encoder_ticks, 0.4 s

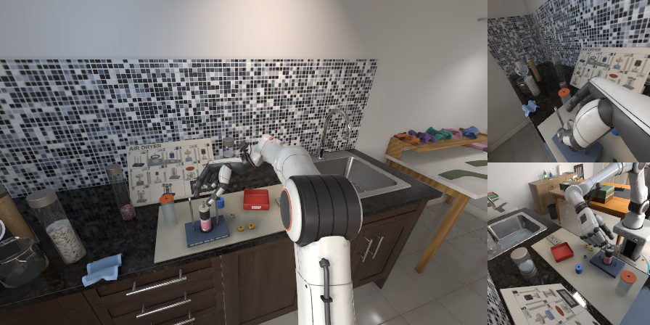R joints 10 25 81 29 95 -72, 638 141 173, -41 59 -70, 82 57 0, 28, tips 21 32 176, 22 101 178, 9 62 105, -14 57 94, -30 56 85. Torso joints 430. Camera 31 135 618, 86 -20 -46, -23 -97 0
2158,2329,2973,2378,3132,1234,28,21,32,176,22,101,178,9,62,105,-14,57,94,-30,56,85,430

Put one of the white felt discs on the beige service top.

2159,2334,2979,2382,3126,1227,26,21,33,177,21,100,179,9,62,106,-14,57,94,-30,56,84,430
